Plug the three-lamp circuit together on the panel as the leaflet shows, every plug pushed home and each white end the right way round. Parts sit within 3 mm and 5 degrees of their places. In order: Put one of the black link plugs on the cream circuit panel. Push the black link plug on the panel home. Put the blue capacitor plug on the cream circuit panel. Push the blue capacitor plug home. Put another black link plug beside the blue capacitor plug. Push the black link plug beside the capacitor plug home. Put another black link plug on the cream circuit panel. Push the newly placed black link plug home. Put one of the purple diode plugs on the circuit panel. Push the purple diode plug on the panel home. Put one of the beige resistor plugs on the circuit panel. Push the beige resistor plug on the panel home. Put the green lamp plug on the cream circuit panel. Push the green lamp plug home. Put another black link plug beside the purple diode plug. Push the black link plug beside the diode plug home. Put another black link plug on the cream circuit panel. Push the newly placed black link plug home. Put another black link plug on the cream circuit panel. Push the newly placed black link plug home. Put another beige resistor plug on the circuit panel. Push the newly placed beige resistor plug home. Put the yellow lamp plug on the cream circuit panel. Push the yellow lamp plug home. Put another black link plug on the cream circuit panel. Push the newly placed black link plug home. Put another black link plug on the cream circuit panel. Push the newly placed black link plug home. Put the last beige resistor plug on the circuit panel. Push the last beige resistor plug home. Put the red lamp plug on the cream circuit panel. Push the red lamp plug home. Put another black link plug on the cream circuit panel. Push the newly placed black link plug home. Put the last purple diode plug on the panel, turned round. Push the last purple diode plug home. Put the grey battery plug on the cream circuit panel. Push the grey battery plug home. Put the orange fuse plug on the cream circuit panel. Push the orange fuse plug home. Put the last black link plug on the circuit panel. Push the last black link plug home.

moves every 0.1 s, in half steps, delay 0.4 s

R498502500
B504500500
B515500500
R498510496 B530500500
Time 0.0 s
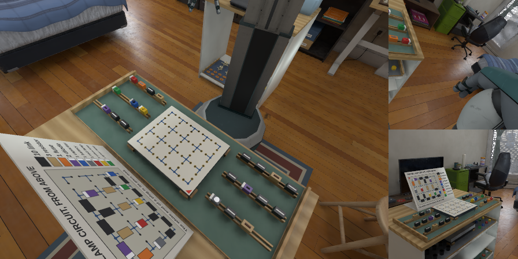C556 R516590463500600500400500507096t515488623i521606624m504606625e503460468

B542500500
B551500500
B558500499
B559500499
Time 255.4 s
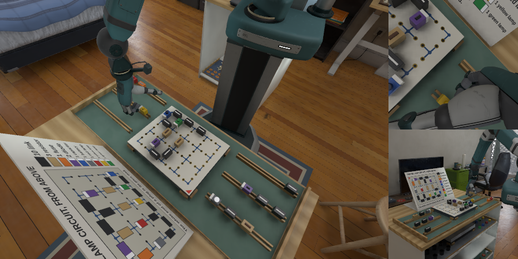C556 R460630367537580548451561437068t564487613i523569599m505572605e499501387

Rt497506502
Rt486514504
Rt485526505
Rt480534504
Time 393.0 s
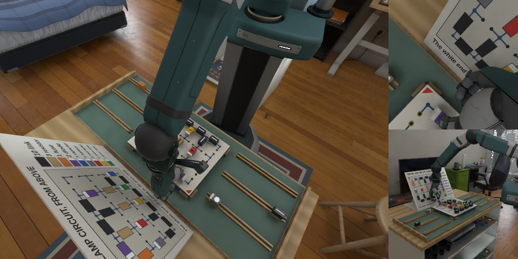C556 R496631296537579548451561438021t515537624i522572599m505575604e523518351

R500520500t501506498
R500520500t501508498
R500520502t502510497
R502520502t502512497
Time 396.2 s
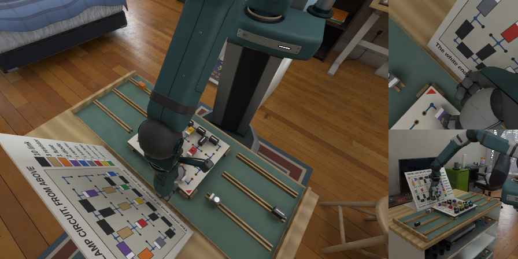C556 R501627295537580548451561437017t515541623i522572599m505575604e526513351

R566516478
R558524479
R546530482500498500500
R529534488
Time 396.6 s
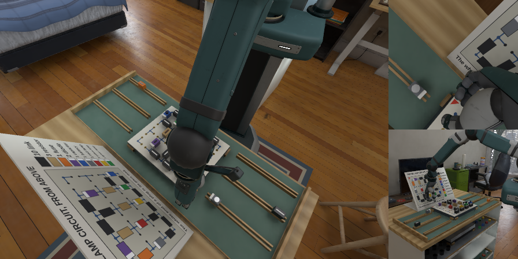C556 R515626289537580548451561437017t515541623i522572599m505575604e534512348

R511536495
R504532500
R502526500
R500518500
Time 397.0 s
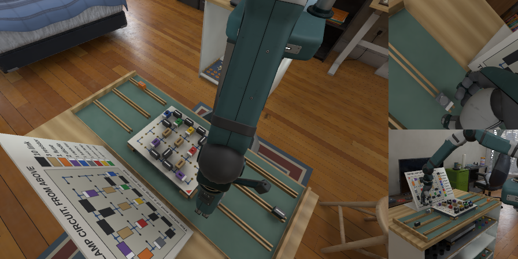C556 R525630286536579549452561437017t515541623i522572599m505575604e539515345

R500514500
hold
R500510500
hold
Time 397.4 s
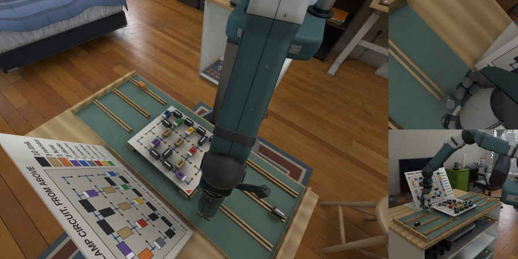C556 R526634285536579549452561437017t515541623i522572599m505575604e539517344

hold
Rt500499501
Rt500496501
Rt500495501
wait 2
Rt501499501
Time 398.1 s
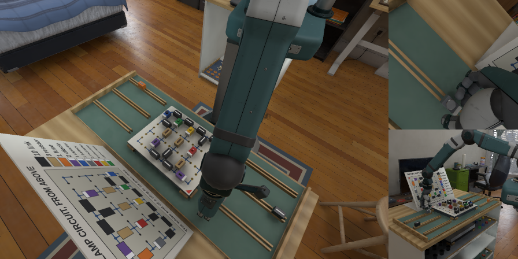C556 R526635285536580548452561437019t514539623i522572599m505575604e539518344

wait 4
R500510500
R500516500500502500500
R500520500
R500522500
R500522498
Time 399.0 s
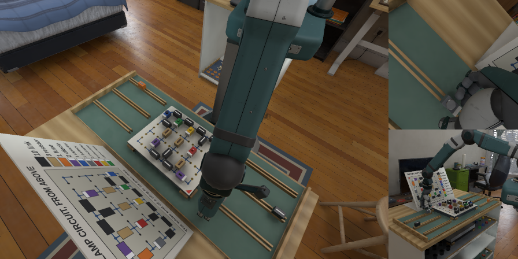C556 R526635285536580548452561437023t515536625i522572599m505575604e538518344

R500520500
R500518500
R500514502
hold
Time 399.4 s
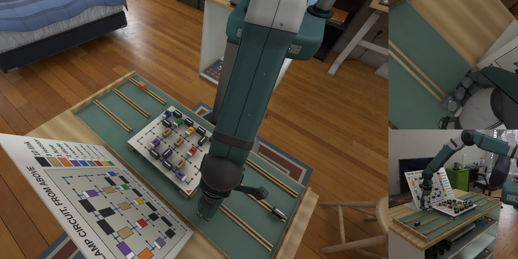C556 R526638285537580548451561437023t515536625i522572599m505575604e538520343

R502508502
hold
hold
hold
